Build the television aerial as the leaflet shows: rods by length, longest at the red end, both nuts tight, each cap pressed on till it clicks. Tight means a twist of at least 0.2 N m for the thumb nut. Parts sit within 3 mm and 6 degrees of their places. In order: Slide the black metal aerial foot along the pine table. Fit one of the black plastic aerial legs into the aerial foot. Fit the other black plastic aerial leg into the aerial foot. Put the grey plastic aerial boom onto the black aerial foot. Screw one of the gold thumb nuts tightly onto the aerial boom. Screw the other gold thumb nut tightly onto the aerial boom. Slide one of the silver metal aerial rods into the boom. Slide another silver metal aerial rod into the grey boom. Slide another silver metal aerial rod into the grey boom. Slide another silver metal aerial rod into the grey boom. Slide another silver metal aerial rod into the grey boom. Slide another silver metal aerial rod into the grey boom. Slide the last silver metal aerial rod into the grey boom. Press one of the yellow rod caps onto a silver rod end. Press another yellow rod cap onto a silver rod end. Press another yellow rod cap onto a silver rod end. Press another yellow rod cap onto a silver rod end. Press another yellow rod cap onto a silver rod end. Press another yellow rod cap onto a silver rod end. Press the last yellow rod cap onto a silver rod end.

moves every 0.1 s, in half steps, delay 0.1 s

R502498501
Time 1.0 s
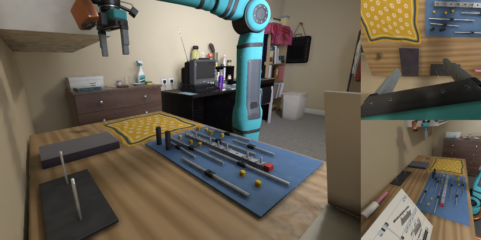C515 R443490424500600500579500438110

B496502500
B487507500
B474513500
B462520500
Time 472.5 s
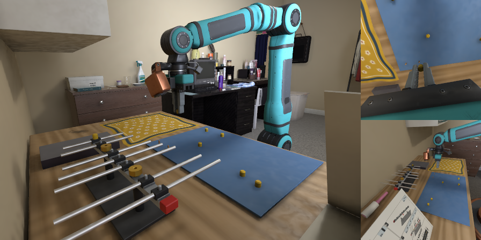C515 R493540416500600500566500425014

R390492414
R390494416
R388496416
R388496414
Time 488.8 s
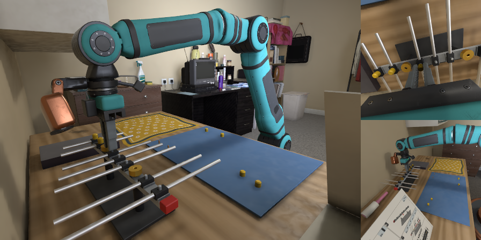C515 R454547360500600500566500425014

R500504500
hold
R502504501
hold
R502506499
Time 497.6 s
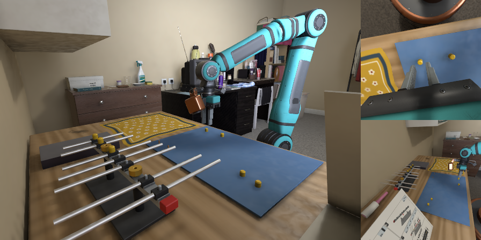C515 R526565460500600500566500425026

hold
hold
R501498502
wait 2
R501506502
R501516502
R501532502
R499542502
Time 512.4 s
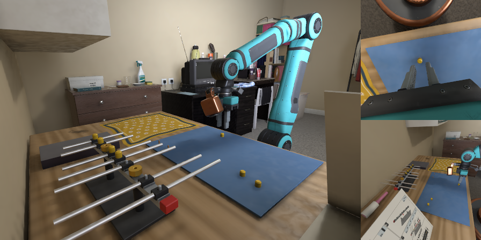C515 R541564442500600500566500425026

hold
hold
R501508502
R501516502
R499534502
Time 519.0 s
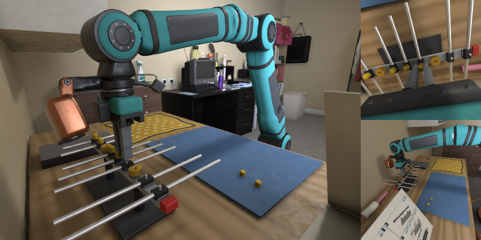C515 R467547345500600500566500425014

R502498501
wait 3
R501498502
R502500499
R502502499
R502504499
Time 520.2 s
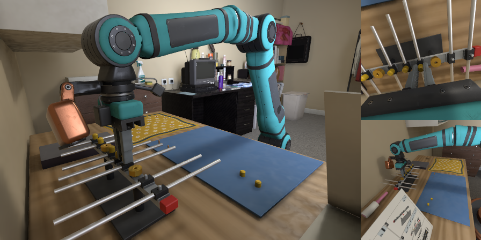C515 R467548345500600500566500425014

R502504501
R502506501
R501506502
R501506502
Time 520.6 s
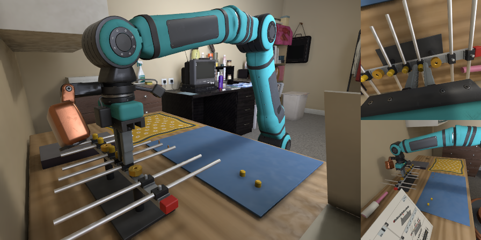C515 R467549345500600500566500425014

R501504502
R501504502
R501506502
R501508502
R501510502
R501498502
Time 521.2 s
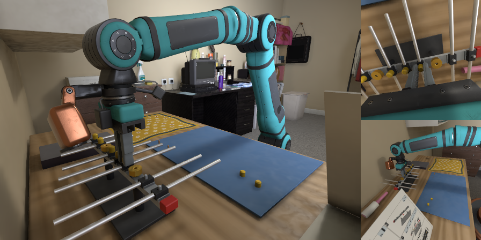C515 R467550345500600500566500425014

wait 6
R499494502
hold
hold
hold
hold
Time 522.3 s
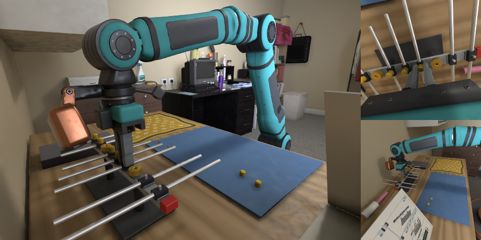C515 R467550345501600500566500425014

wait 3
R499494502501500502514
R499496502501500502512
hold
hold
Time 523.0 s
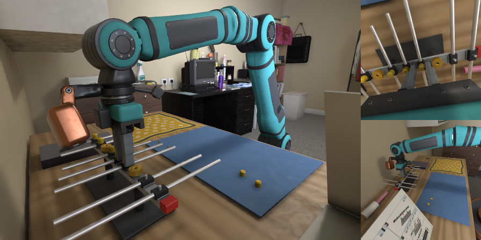C515 R467549345500600500566500425026

hold
hold
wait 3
R502486501
R502474501
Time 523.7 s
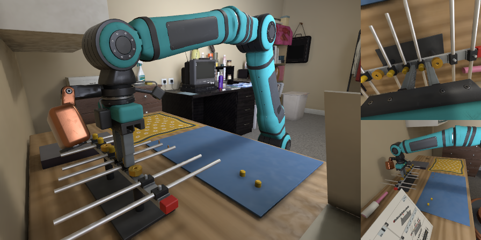C515 R467550345500600500566500425026

R511450503
R525432508
R555434518500492500500
R586446528500484500500
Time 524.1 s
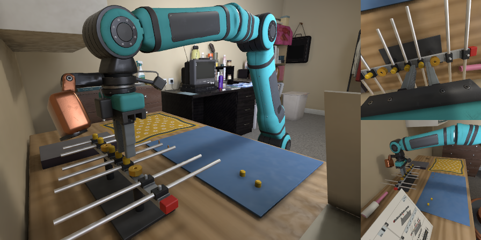C515 R469543346500600500566500425026

R614470538500476500500
R630484544500470500500
R636494544500466500500
R636498544499464498500
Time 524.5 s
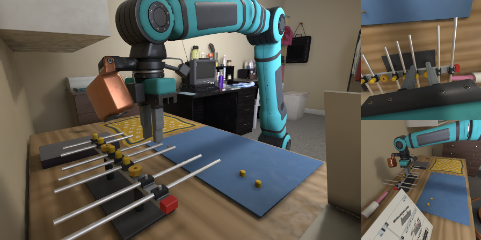C515 R484538351500600500574501433026

R636498544499462498500
R638498543499460498500
R638498543500460500500
R638500543500460500500
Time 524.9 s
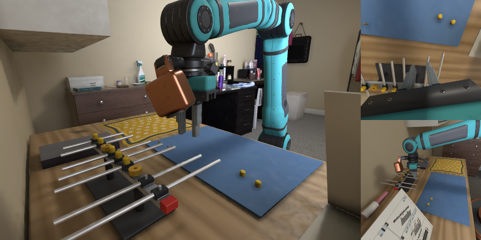C515 R505538357500600500586500449026

R636502544500462500500
R633504541499464498500
R629518540499466498500
R620540536499470498500
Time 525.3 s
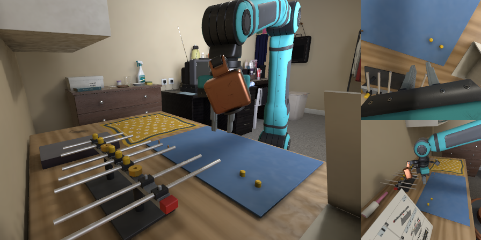C515 R525539363499600500594501467026

R590574527
R559600519
R532614510
R516610506
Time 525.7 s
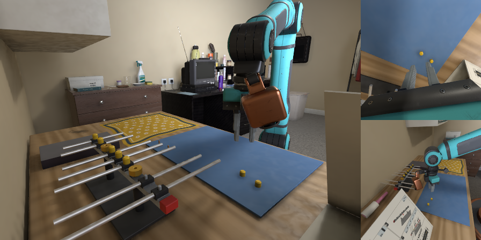C515 R538550367500600500597500477026

R507586504
R503560503
R501534504
hold
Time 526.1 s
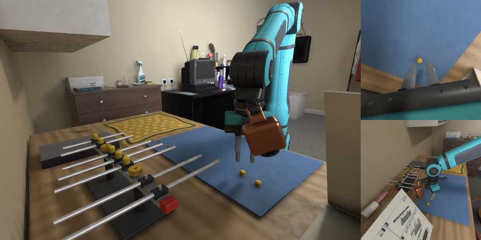C515 R539563367500600500597500478026

hold
hold
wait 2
R501502502
R499506502
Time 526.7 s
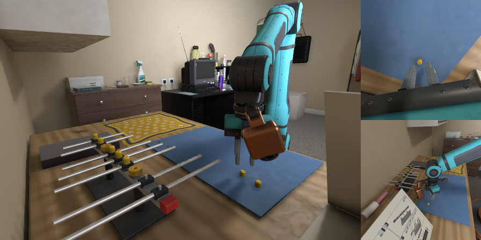C515 R539565367500600500597500477026

R499510502
R497514503
R499514502
R499516502
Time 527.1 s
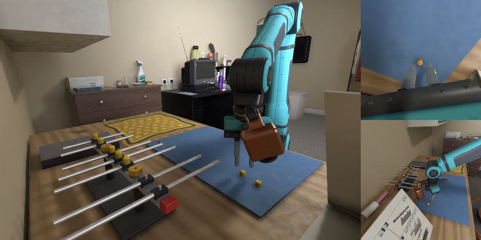C515 R539566367500600500597500477026

R498516501
R498516501
R498514501
R498514501
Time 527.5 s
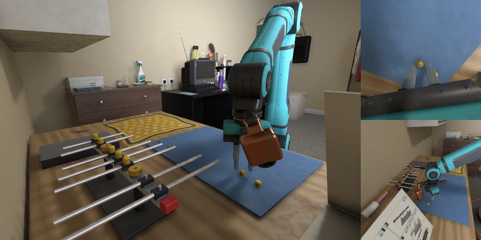C515 R539569367500600500597500477026

R498514501
R499514502
R499514502
R499514502
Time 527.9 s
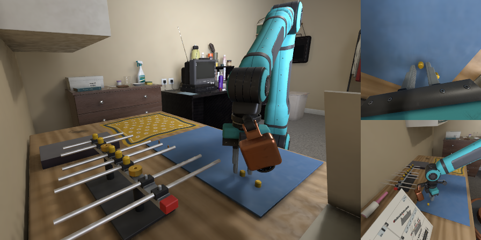C515 R538571367500600500597500477026

R501512502
hold
hold
hold
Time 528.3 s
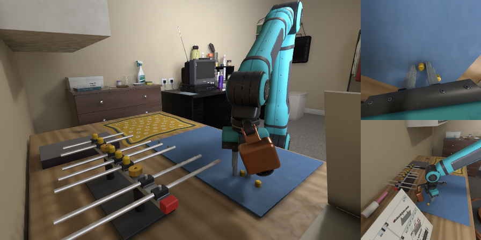C515 R538574367500600500597500477026

hold
R501498502500500500474
hold
hold
hold
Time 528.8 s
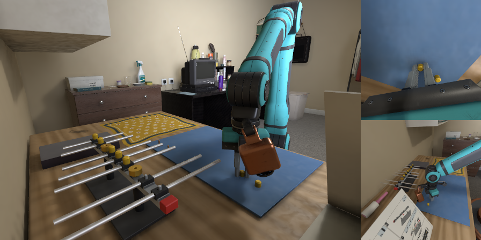C515 R538574367500600500597500477014

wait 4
R501486502
R501472502
R501444502
R501420502
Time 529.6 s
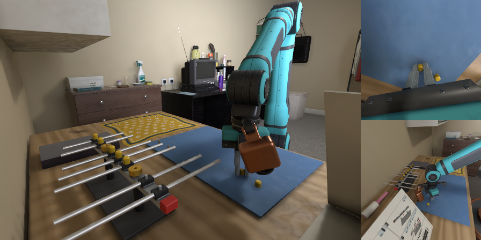C515 R538572367500600500597500477014

R501392502
R501374502
R496364499
R488364493500504500500
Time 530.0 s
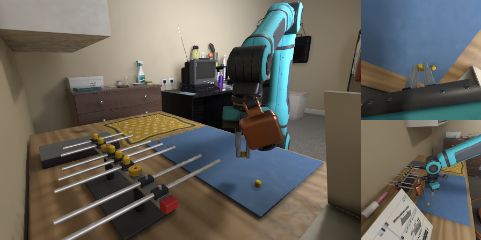C515 R538557367500600500597500477014

R461380477500514500500
R435406460500524500500
R410440442502532499500
R396466431502538499500
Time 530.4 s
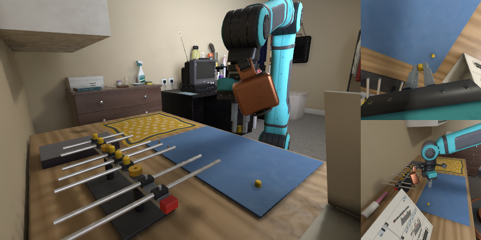C515 R532540364500600500596500471014

R389486427500542500500
R385496428501546502500
R383500428501546502500
R383502426501546502500
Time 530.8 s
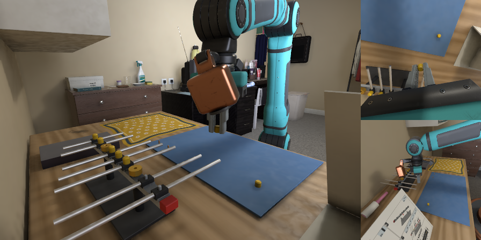C515 R516537353501600500587500451014

R382502424498544501500
R382502422498542501500
R382502422498536501500
R384504424501530502500
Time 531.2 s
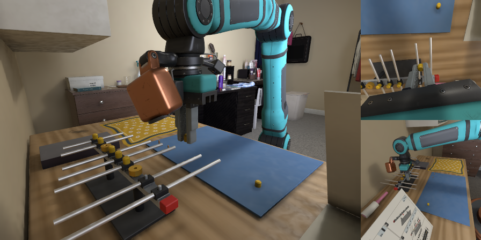C515 R498537342501600500574499432014

R397516433501520502500
R414530444
R443538464
R468536480
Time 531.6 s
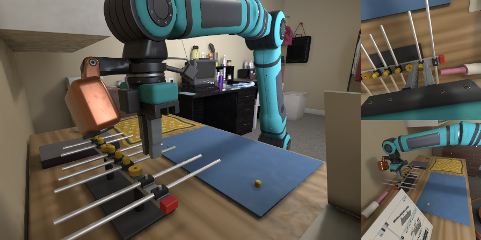C515 R483540332500600501566500425014

R487524491
hold
hold
hold
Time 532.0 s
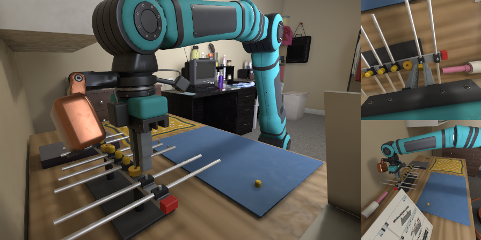C515 R480544330500600500566500425014

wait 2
R502508501
R505514503
R505516503
hold
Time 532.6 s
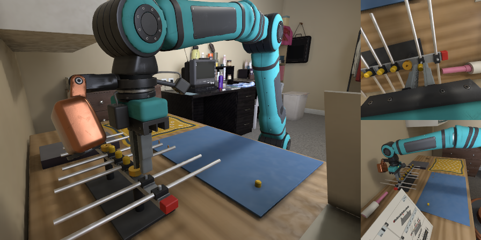C515 R480545330500600500566500425014

hold
hold
hold
hold
R502498499
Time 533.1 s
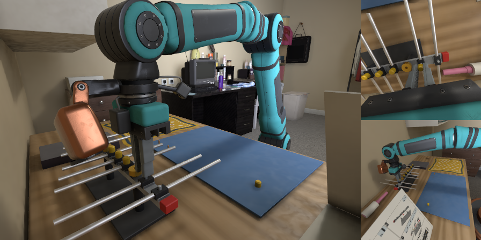C515 R480547330500600500566500425014

R501500498
R501502498
R502504499
R502504499
R502504501
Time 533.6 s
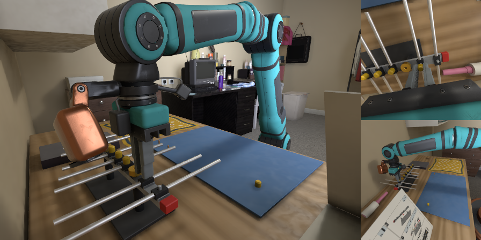C515 R480548329500600500566500425014

R502504499
R502504501
R501504502
R501504502
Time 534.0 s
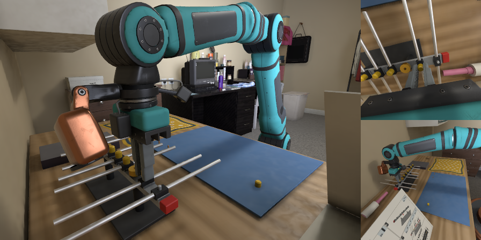C515 R480548329500600500566500425014

hold
R501502502
R500502500
R500502500
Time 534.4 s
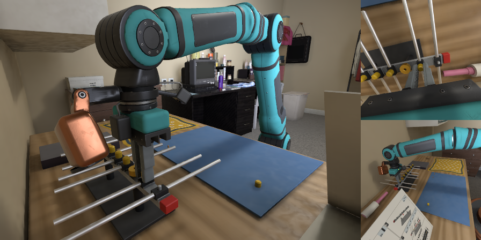C515 R480549329500600500566500425014

R500504500
hold
R502506499
R502508499
R502510499
R501498502
R500496500
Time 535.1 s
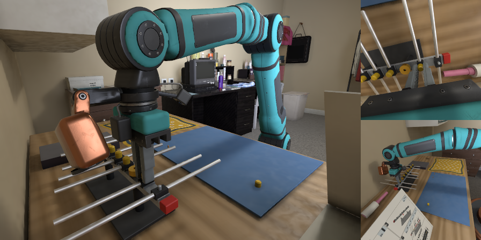C515 R480550329500600500566500425014

hold
hold
hold
hold
hold
R500494500
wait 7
R500494500498500501515
R502496499498500501512
R502496499
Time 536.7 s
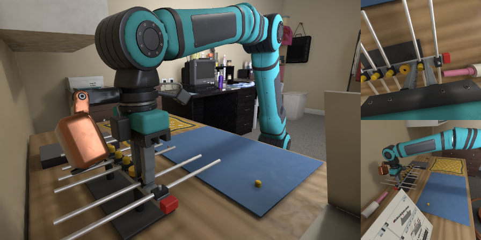C515 R480550329500600500566500425029

hold
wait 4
R501486502
R501472502
R510448506
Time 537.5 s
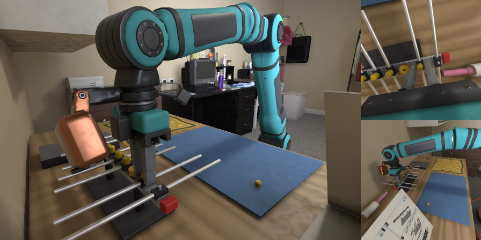C515 R480549329500600500566500425026

R523430510
R558434524500498500500
R591450537500496500500
R619472551500494500500
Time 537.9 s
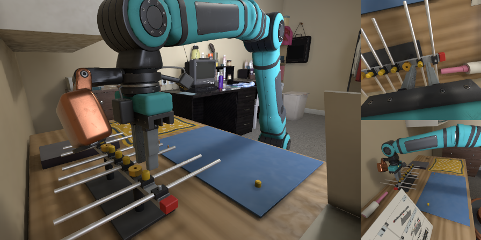C515 R483542330500600500566500425026

R634488557500494500500
R638496560500492500500
R639500562500492500500
R639500562500490500500
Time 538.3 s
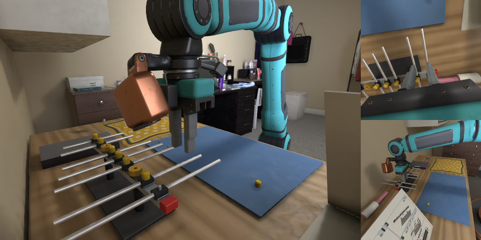C515 R501538338500600500568500427026

R639500562502490499500
R637498560
R636500558502492499500
R633510555499492498500
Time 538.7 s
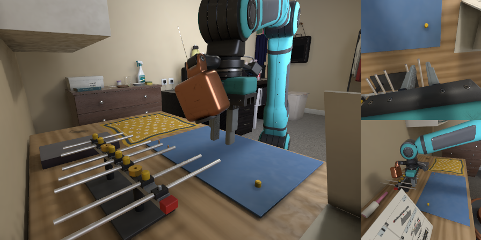C515 R522539346500600500572500430026

R626530551
R598566540499494498500
R565598526
R535616513
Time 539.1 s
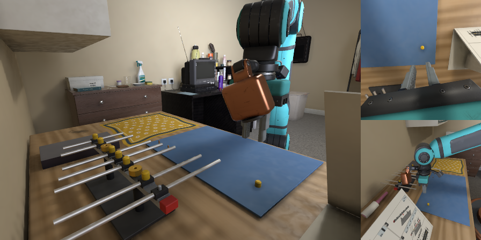C515 R540542354500600500574500433026

R514614507
R507592504
R503566503
R502538501
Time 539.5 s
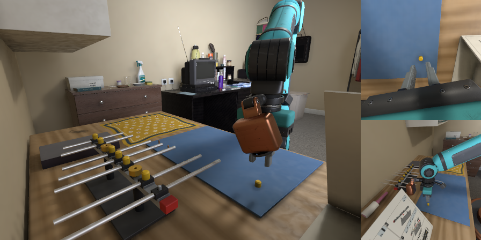C515 R544559355500600501575500433026

R501516502
hold
hold
hold
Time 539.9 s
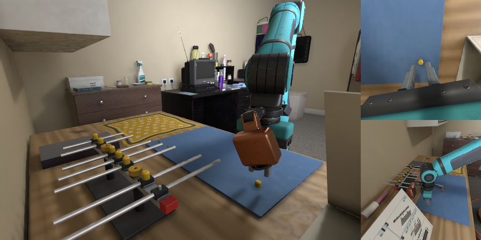C515 R545564355500600500575500433026

R501498502
R501502502
R501508502
R501512502
R500514500
R500514500
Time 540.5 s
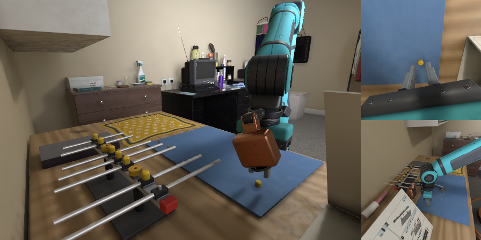C515 R545565355500600500575500433026

R500516500
R501516502
R499516502
R499516502
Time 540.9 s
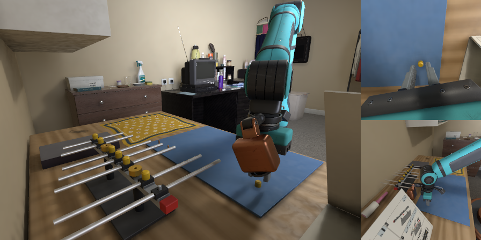C515 R545568355500600500575500433026

R499516502
R501516502
R501514502
R501514502
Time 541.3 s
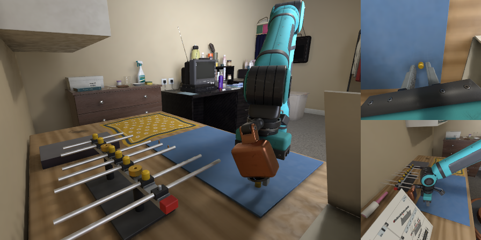C515 R544571355500600500575500433026

R501514502
R501512502
R501508502
hold
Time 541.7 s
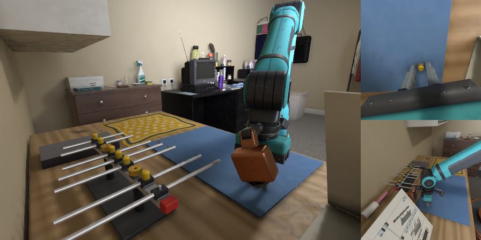C515 R544573355500600500575500433026

hold
hold
R501498502500500500474
hold
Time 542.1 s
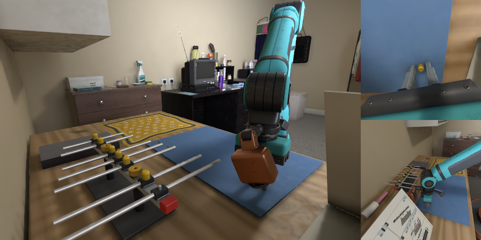C515 R544574355500600500575500433024

hold
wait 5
R500488500
R500474500
R502448501
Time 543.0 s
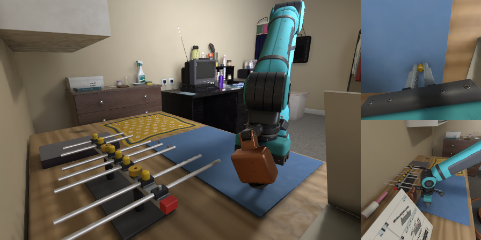C515 R544573355500600500575500433014

R503422503
R503396503
R501378504
R499366502
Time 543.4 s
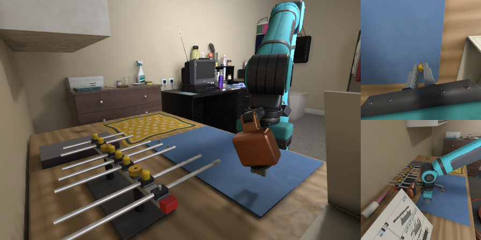C515 R545562355500600500575500433014

R491364496500502500500
R468378482
R443398464500506500500
R417432448500506500500
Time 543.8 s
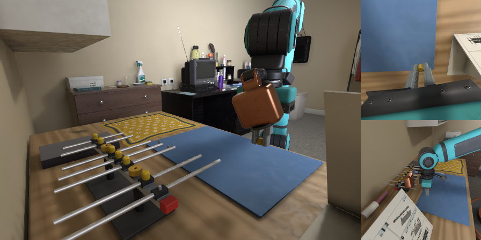C515 R542543354500600500574500433014

R398462437500508500500
R388486431500508500500
R382498431500510500500
R380502431501510502500
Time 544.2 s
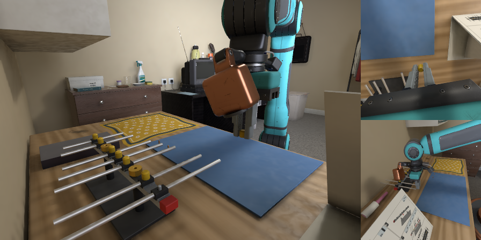C515 R528537345501600500571500430014

R379502429501510502500
R377502430501508502500
R379502429500508500500
R379502429498506501500
